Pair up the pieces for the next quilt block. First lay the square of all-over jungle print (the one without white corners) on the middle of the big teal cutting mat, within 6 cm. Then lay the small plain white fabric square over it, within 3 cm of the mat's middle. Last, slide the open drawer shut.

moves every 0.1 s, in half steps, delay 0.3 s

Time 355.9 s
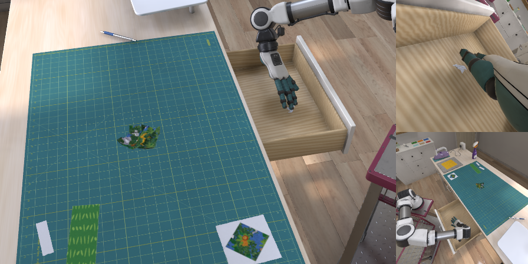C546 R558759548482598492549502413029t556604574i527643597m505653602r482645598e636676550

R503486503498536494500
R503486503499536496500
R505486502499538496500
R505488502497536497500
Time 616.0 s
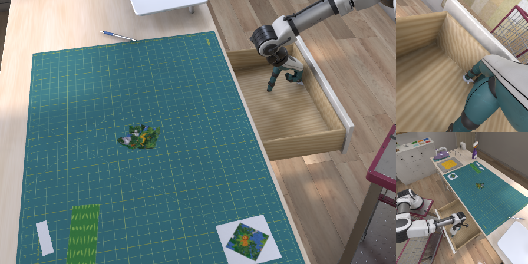C546 R570760560495600498590506543073t515488623i515608623m507543574r490540566e633663546

Ri500496502
Ri500496502
hold
Ri500496501
Ri500496501
hold
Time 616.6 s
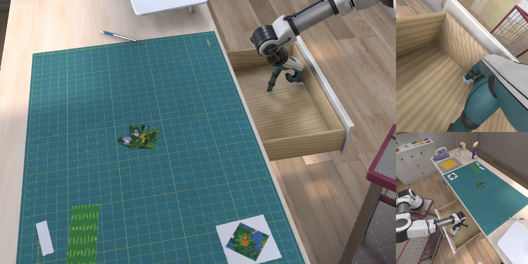C546 R570760560495600498590506543072t515488623i515607623m507543574r490540566e633663546

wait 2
Ri501495501
hold
Ri501494502
Ri500493502
Ri500491503
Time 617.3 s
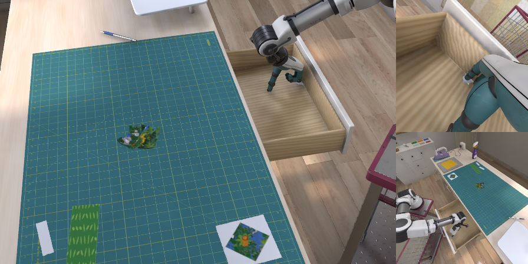C546 R570760560495600498590506543071t515488623i515605623m507543574r490540566e633663546

Ri500490503
Ri501490502
Ri501490502
Ri501491502
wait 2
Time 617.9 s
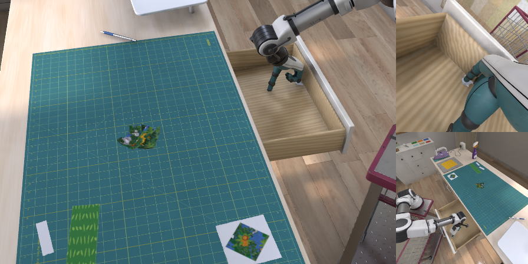C546 R570760560495600498590505543069t515488623i515600625m507543574r490540566e633663546

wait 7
R499502498
R497502499498502505500
R496502500498504505500
R496502500499506503500
R493504498499508503500
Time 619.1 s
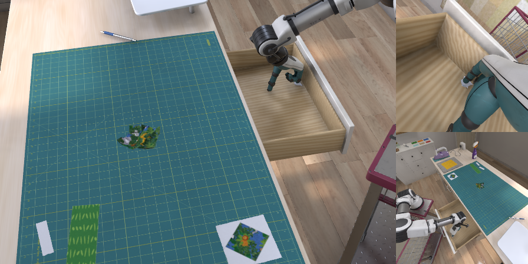C546 R570760560495600498590505543068t515488623i515598626m507543574r490540566e633663546

R493504498499510503500
R492504496499510503500
R490504497499512503500
R490504497497512503500
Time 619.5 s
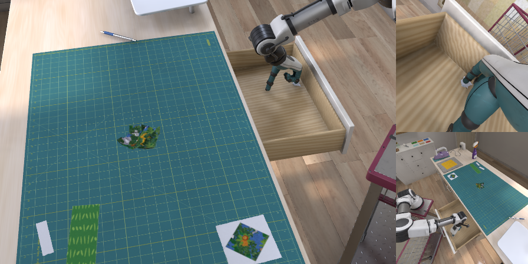C546 R569760560495600498592506539068t515488623i515598626m507543574r490540566e632664546

R490504497497514503500
R490502497500516504500
R489502498500516504500
R487502499499518503500
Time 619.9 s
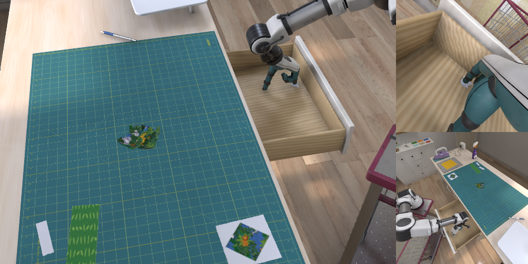C546 R567760559495600498595505531068t515488623i516598626m507543574r490540566e629665546

R487502499499518503500
R490502502500520504500
R492502501500520504500e485500495
R490502502499520503500e477490489
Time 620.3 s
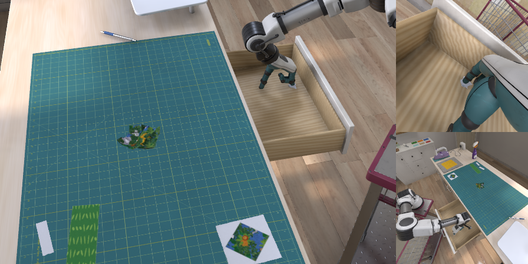C546 R564760559495600499598505520067t515488623i516597626m507543574r490540566e626667546

R490504502499522503500e478498491
R491502504499524503500i499495501
R490502502500524504500
R492502501500522504500
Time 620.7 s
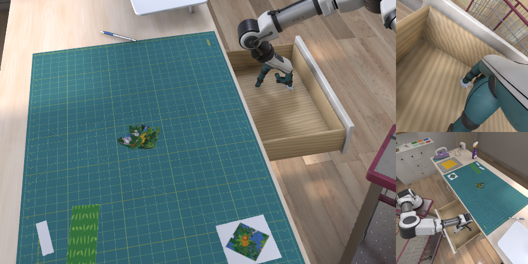C546 R562760559494600500600506506067t515488623i516597626m507543574r490540566e622666544

R493502503499522503500
R493504503499522503500i500496500
R494502502500520504500
R496502501500518504500i500497500
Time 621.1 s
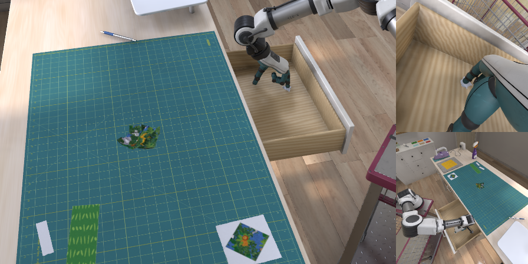C546 R560760560494600501599506489067t515488623i515597626m507543574r490540566e620668544

R497502503501516502500i500497501
R499502503501514502500
R498502501500512504500i499496501
R500502500500508504500i499495501
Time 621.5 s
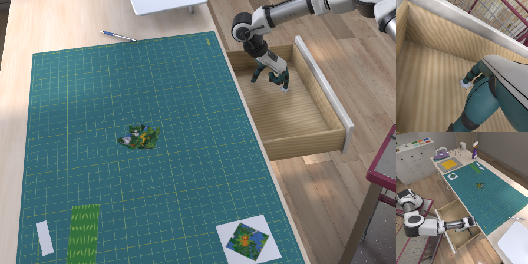C546 R559760561494600502597506475067t515488623i516596626m507543574r490540566e619670544

hold
hold
Ri500496501
hold
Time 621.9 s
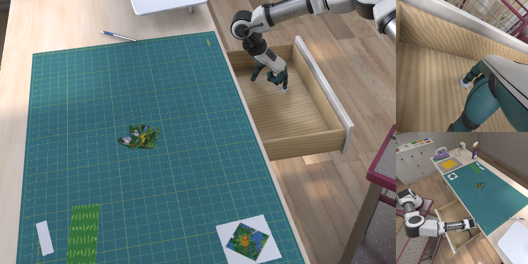C546 R558760561494600502594506467067t515488623i515596626m507543574r490540566e619671545

hold
hold
Ri500497500
hold
Ri500498500
hold
Ri500497501
hold
Ri500496501
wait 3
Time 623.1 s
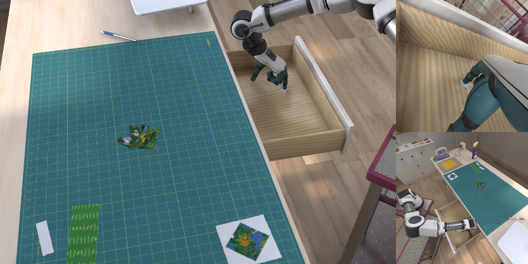C546 R558760561494600502594506467067t515488623i515596626m507543574r490540566e619671545

hold
Ri500497501
hold
hold
Ri500498500
hold
Ri500499500
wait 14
Ri500499500
hold
hold
hold
hold
Ri500498501
hold
Ri500497501
hold
R502502499i500498500
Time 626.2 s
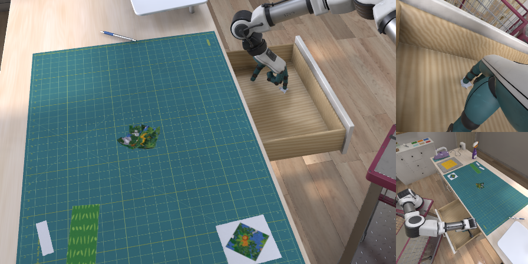C546 R558760561494600502594506467067t515488623i515597626m507543574r490540566e619671545

R502500499i500499500
R502496499
R502492499
R502488499
R503484501t500504502i500503500
R504484500500500500500t500518502i499490500
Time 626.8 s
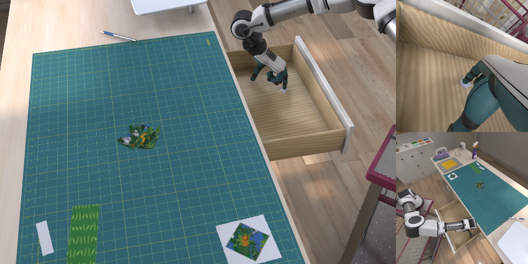C546 R558760561494600502594507467067t515488623i516596626m507543574r490540566e619671545

R504484499499498498500t500516501i499490499
R507486497499496498500i500493499
R509486496499494498500t500508499i500493499
R512488493499494496500t500512500i500489500
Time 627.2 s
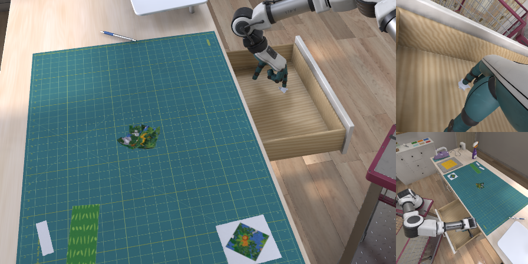C546 R558757561494600502594507467053t515499625i515590627m507543574r490540566e620670544

R514490493499494496500t500512500i500489500
R516492492499494496500t500511500i500488500
R516494492499494498500t500509500i500487500
R512496493499494498500t500509500i500488500
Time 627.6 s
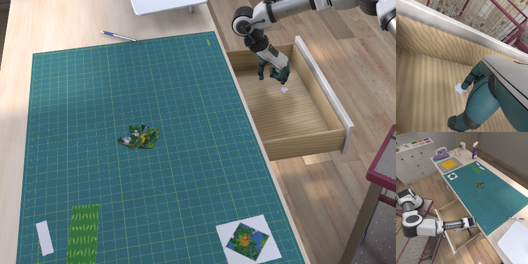C546 R560755560496600501596504471034t515512624i515579626m507543574r490540566e620668544

R513498495499494498500t500509500i500493500e499492496
R512498493499494498500t500501500
R512498493499494498500t500504499i501493498m500500499r500500499
R512500493499496498500t500504500i500499500m499500500r500499500
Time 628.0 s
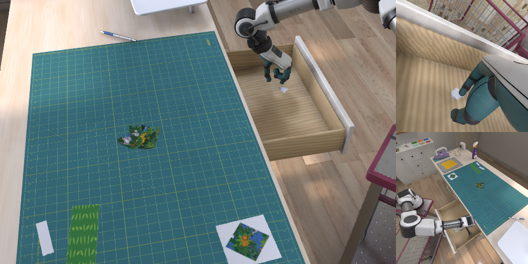C546 R563754558498600501597502475015t515524624i515564626m507543574r490540566e622666544

R513500495499496498500i500501500
R511500496t500501500
R507500497t500502500
Rr500501500
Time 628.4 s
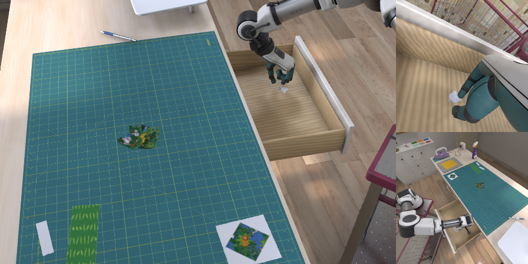C546 R565755557499600500598501479008t515529624i516560625m506543574r490540566e623665544

hold
hold
R501500504t500502500i500499500
R500504506t500504499i500497499
R500506504t499500500i500501500
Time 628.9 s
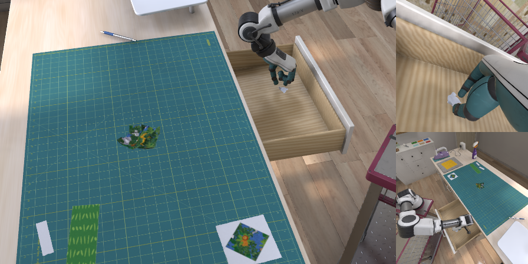C546 R566755556500600500598500480006t515531624i516561625m506543574r490540566e623664544

R501506502t500503499i500497499m500500499r500500499
R502506499t501507498i501493498m501500497r500500497
R502506499
R502504499m500500497r500500497
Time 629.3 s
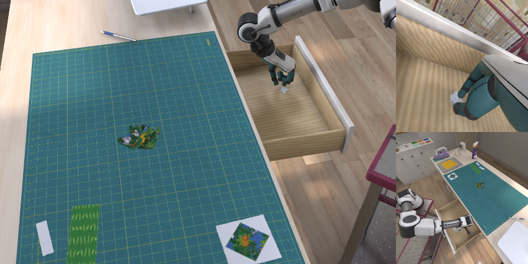C546 R565757557500600500598500480003t515533624i516560625m506543574r490541566e623665544

R502504499t499494502i499507502m500500502r500500503
hold
Rr500500503
Rm500500501
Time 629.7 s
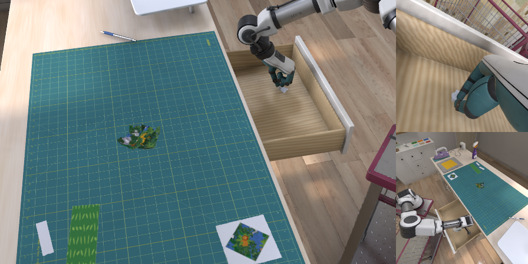C546 R565758557500600500598500480000t516540622i517554623m506543571r490541563e622667544

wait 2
R503500501
R503502501
R503504503
R503504503
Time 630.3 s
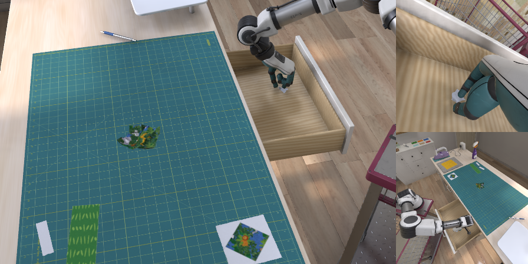C546 R565759557500600500598500480004t515533624i516560625m507543574r490540566e622667544

hold
hold
hold
Rt500505500i500497500
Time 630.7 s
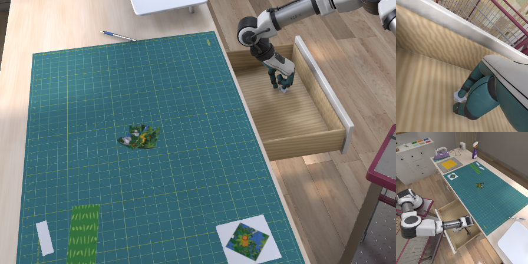C546 R566760557500600500598500480004t515533624i516560625m507543574r490540566e622668545

hold
Rt500505500i500496500
Rt500505500i500496500
Rt500504500i500496500
Rt500505500i500496500
Rt500506500i501495500
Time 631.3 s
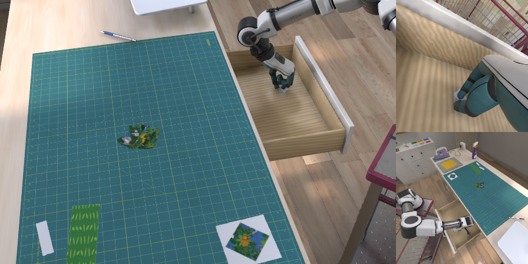C546 R566760557500600500598500480000t515538624i516558625m507543574r490540566e622668545

Ri501494499
Ri501492498
Ri501494498
Rt501512496i502488496m500500499r500500498
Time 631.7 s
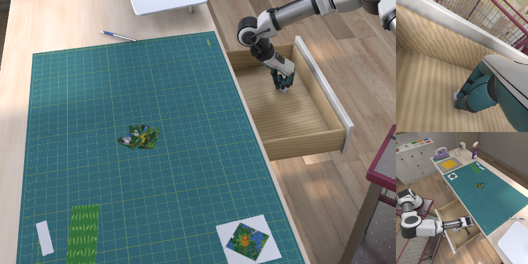C546 R566760557500600500598500480000t515541625i516555626m507543574r490540566e622668545

Rt501515495i502485495m500500497r500500497
Rr500500497
Rm500500497r500500497
Rm500500497r500500497
Rm500500497r500500497
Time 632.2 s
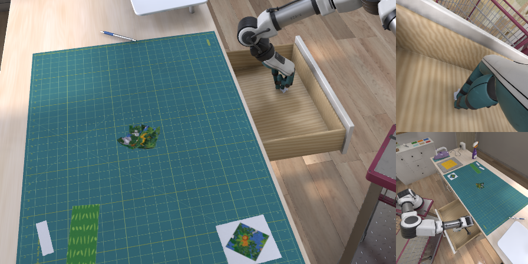C546 R566760557500600500598500480000t515541626i516555626m507543573r490541564e622668545

Rm500500497r500500497
Rm500500497r500501497
Rm500500497
Rm500500497r500501498
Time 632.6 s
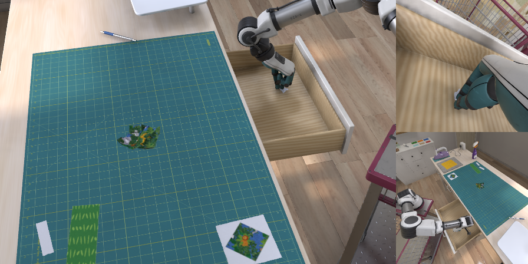C546 R566760557500600500598500480000t515540626i516554626m507543569r490541561e622668545

hold
Rm500501498r500501498
hold
Rm500501499
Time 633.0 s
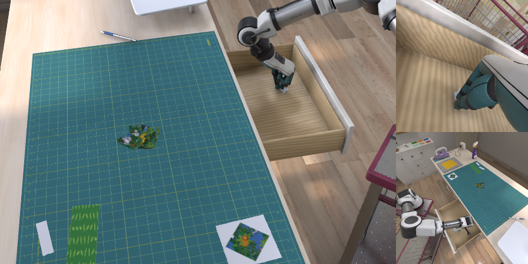C546 R566760557500600500598500480000t515540626i516554626m507544565r490542557e622668545

hold
hold
hold
hold
hold
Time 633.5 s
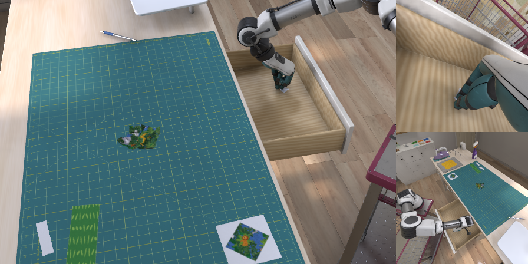C546 R566760557500600500598500480000t515540626i516554626m507545563r490543556e622668545

hold
hold
hold
hold
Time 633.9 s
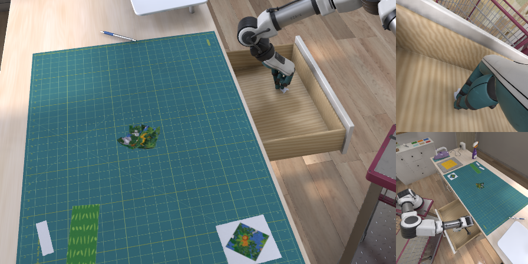C546 R566760557500600500598500480000t515540626i516554626m507545563r490543556e622668545

hold
hold
hold
hold
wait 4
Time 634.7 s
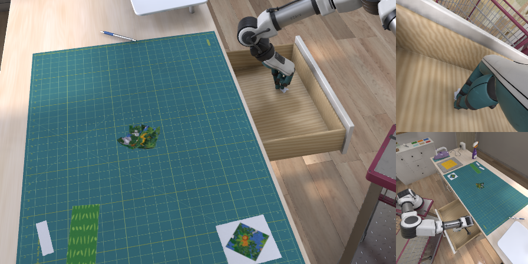C546 R566760557500600500598500480000t515540626i516554626m507545563r490543556e622668545

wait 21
R502494499
R503490501
R503488501
R502486499
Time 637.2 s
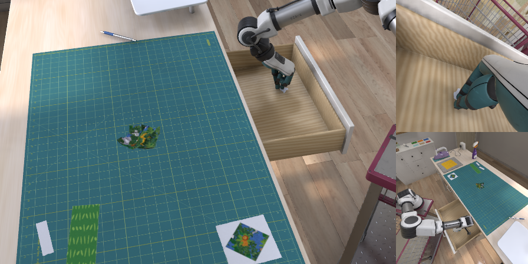C546 R566760557500600500598500480000t515540626i516554626m507545563r490543556e622668545

R502486499
R503486501
R503484501
R502482499
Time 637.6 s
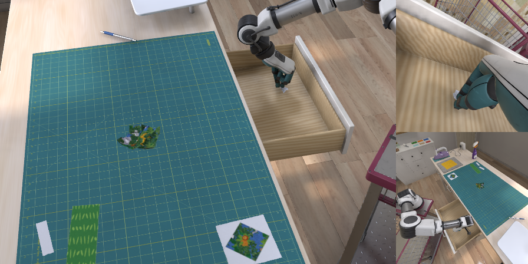C546 R566758557500600500598500480000t515540626i516554626m507545563r490543556e623667544

hold
hold
hold
hold
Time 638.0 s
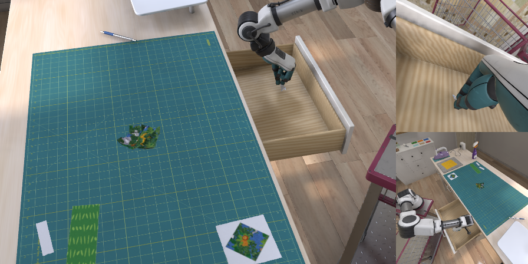C546 R565755557499600500598501480000t515540626i516554626m507545563r490543556e623665544

hold
hold
hold
hold
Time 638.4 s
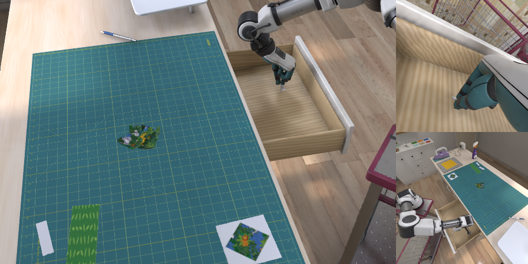C546 R566755557500600500598500480000t515540626i516554626m507545563r490543556e623665544

hold
hold
hold
hold
hold
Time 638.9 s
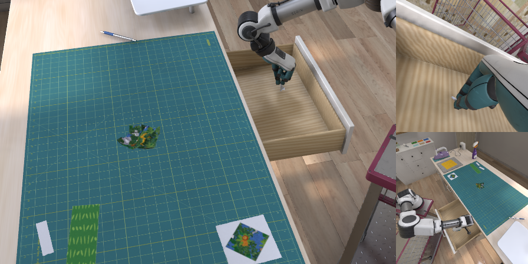C546 R566755557500600500598500480000t515540626i516554626m507545563r490543556e623665544

hold
hold
hold
hold
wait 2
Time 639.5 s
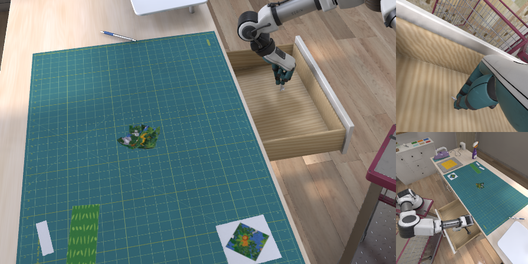C546 R566755557500600500598500480000t515540626i516554626m507545563r490543556e623665544

hold
hold
hold
hold
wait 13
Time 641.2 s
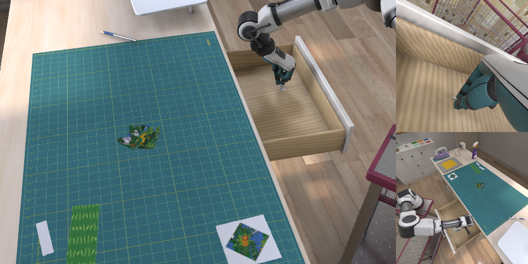C546 R566755557500600500598500480000t515540626i516555626m507545563r490543556e623665544

hold
hold
hold
hold
hold
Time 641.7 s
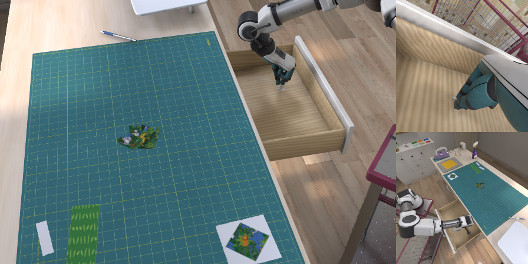C546 R566755557500600500598500480000t515540626i516555626m507545563r490543556e623665544

hold
hold
hold
hold
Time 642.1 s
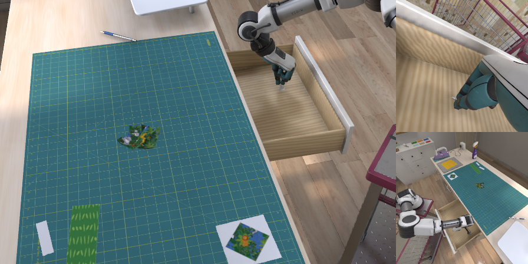C546 R566755557500600500598500480000t515540626i516555626m507545563r490543556e623665544

hold
hold
hold
hold
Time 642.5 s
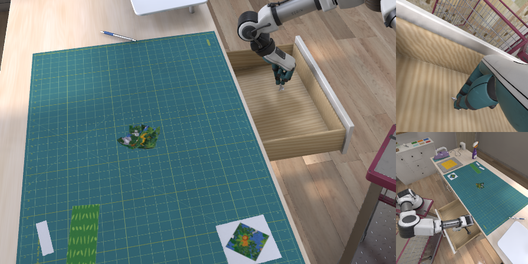C546 R566755557500600500598500480000t515540626i516555626m507545563r490543556e623665544

hold
hold
hold
hold
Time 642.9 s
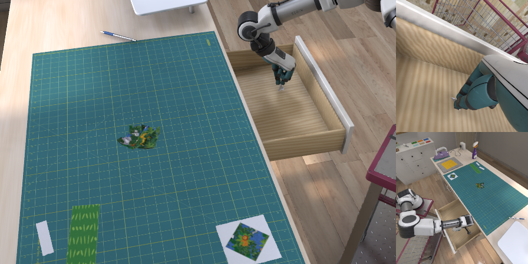C546 R566755557500600500598500480000t515540626i516555626m507545563r490543556e623665544

hold
hold
hold
hold
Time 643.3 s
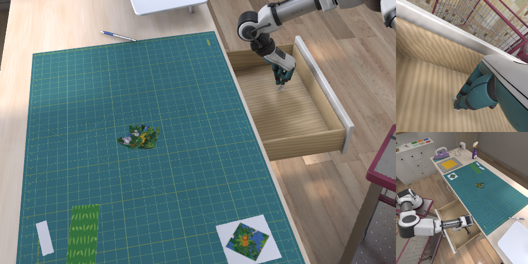C546 R566755557500600500598500480000t515540626i516555626m507545563r490543556e623665544

hold
hold
hold
hold
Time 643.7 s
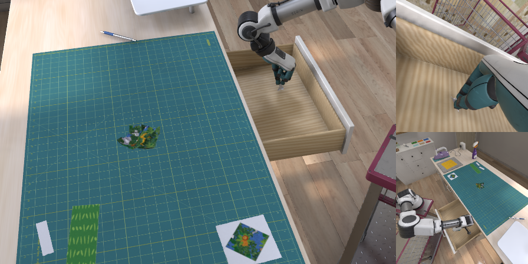C546 R566755557500600500598500480000t515540626i516555626m507545563r490543556e623665544

hold
hold
hold
hold
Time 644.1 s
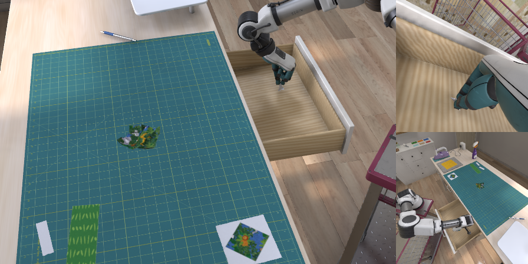C546 R566755557500600500598500480000t515540626i516555626m507545563r490543556e623665544

hold
hold
hold
hold
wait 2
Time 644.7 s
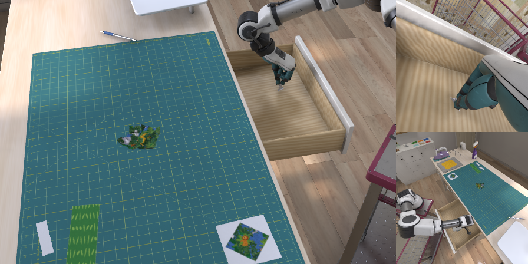C546 R566755557500600500598500480000t515540626i516555626m507545563r490543556e623665544

hold
hold
hold
hold
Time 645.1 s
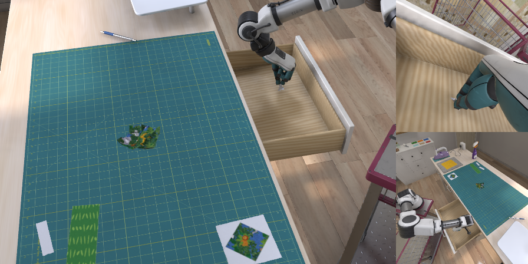C546 R566755557500600500598500480000t515540626i516555626m507545563r490543556e623665544

hold
hold
hold
hold
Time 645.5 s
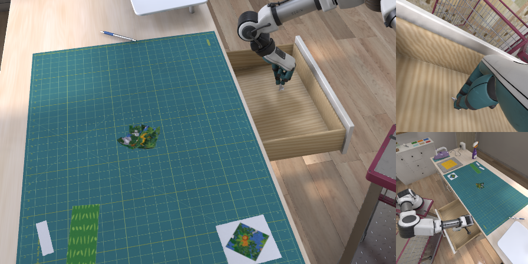C546 R566755557500600500598500480000t515540626i516555626m507545563r490543556e623665544

hold
hold
hold
hold
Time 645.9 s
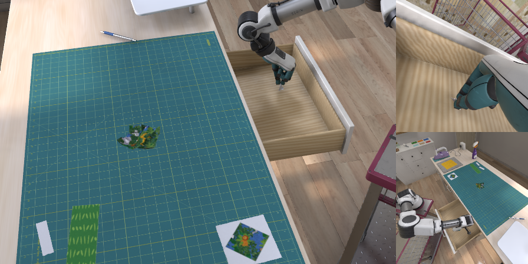C546 R566755557500600500598500480000t515540626i516555626m507545563r490543556e623665544

hold
hold
hold
hold
hold
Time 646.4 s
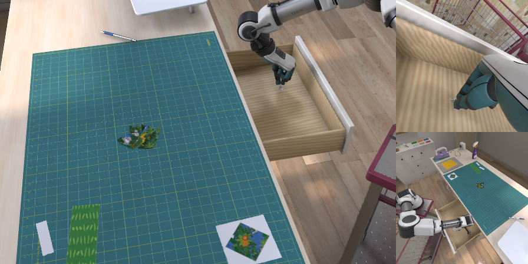C546 R566755557500600500598500480000t515540626i516555626m507545563r490543556e623665544

hold
hold
hold
hold
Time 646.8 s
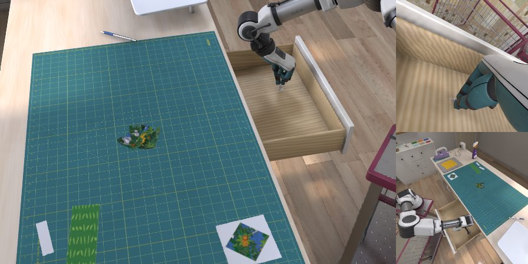C546 R566755557500600500598500480000t515540626i516555626m507545563r490543556e623665544

hold
hold
hold
hold
